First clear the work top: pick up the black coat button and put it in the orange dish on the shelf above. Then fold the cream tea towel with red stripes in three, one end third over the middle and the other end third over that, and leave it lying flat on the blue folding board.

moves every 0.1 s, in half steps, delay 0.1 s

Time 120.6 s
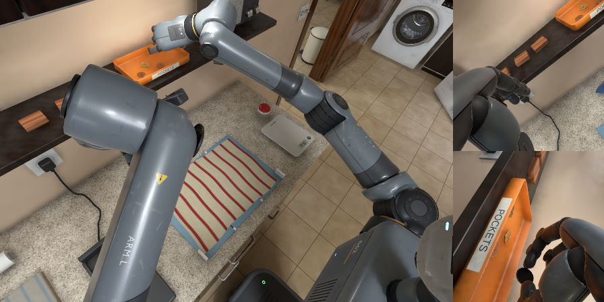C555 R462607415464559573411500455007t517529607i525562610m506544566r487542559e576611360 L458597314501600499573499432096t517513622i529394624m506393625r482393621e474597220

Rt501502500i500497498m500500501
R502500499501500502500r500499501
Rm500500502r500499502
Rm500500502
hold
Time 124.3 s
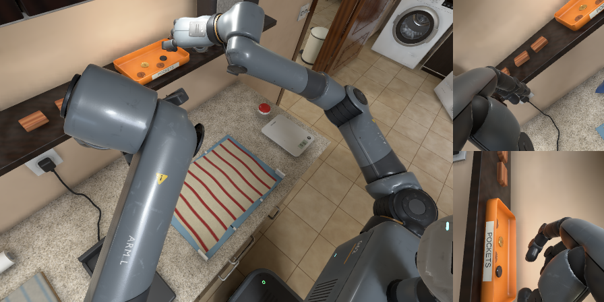C555 R481599401478573565403480489020t517521608i526572609m506544575r487540567e592611368 L458597314501600499573499432096t517513622i529394624m506393625r482393621e474597220

R538486473481520507500
R526490481488514503500
R513496491494508502500
hold
hold
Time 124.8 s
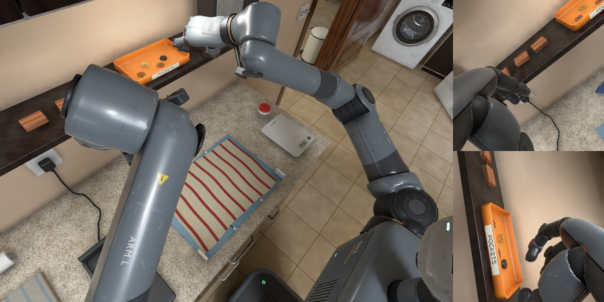C555 R488597395482579559404474505020t517521608i526572609m506544575r487540567e597611370 L458597314501600499573499432096t517513622i529394624m506393625r482393621e474597220

R499500498
hold
Lm500502500
Lm500519498r501513502
Lm500547484r504545493
Li500501500m500556461r505560469
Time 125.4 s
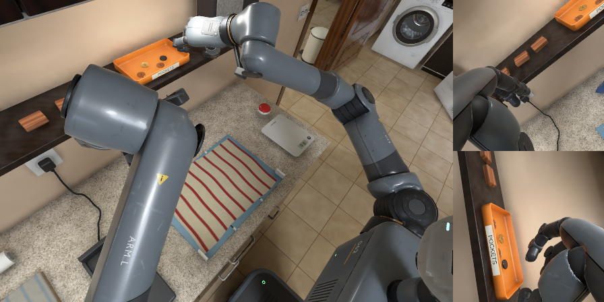C555 R488597395482579559403474505020t517521608i526572609m506544575r487540567e597611370 L458597314501600499573499432096t517513622i529394624m506406624r483401622e474597220

Lm500540455r503548451
Lm500516468r501522455
hold
Lm500501496
Lr500500497
